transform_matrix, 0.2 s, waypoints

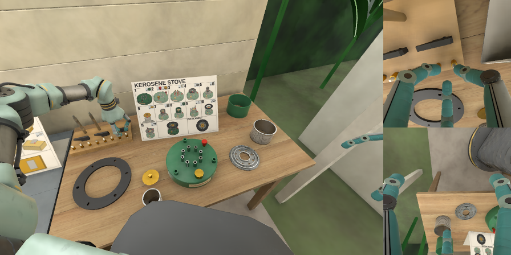R 378 -400 298, 0 0 -100, 1 100 0, 142, tips 0 -82 147, 71 41 147, -71 41 147. L 544 463 82, 0 0 -100, 73 -68 0, 25, tips 0 21 146, 18 -10 147, -18 -10 146. Base. Camera 105 16 640, 68 14 -72, 20 -98 0
right matrix: -1.000 0.009 -0.002 0.378 0.009 1.000 -0.003 -0.400 0.002 -0.003 -1.000 0.298; gripper: 0.142; thumb: 0.000 -0.082 0.147; index: 0.071 0.041 0.147; middle: -0.071 0.041 0.147
left matrix: 0.681 0.732 -0.003 0.544 0.732 -0.681 0.001 0.463 -0.001 -0.003 -1.000 0.082; gripper: 0.025; thumb: 0.000 0.021 0.146; index: 0.018 -0.010 0.147; middle: -0.018 -0.010 0.146
base: 0.000 0.000 0.000

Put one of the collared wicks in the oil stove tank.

right matrix: -1.000 0.001 -0.002 0.377 0.001 1.000 0.000 -0.400 0.002 0.000 -1.000 0.298
left matrix: 0.692 0.722 -0.004 0.551 0.722 -0.692 0.001 0.454 -0.002 -0.003 -1.000 0.072; gripper: 0.026; thumb: 0.000 0.021 0.147; middle: -0.018 -0.010 0.147
base: 0.000 0.000 -0.001
